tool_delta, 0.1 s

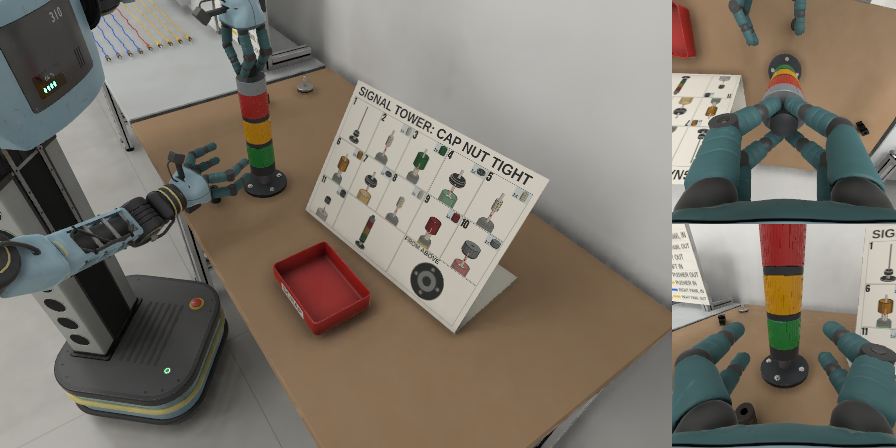R -227 571 774, 59 0 80, 80 0 -59, 76, tips 18 -46 131, 19 46 131, -19 46 131, -19 -46 131. L -170 397 852, 0 100 -1, -66 1 75, 3, tips 19 8 130, 19 -11 131, -19 -7 130, -19 8 130. Base. Camera 691, 0 70 72, 100 0 0

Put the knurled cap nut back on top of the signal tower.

R500500500500500500500t500500500i500500500m500500500r500500500 L500500502500500519497t499500500i500503499m500501499r500498499 B500500500
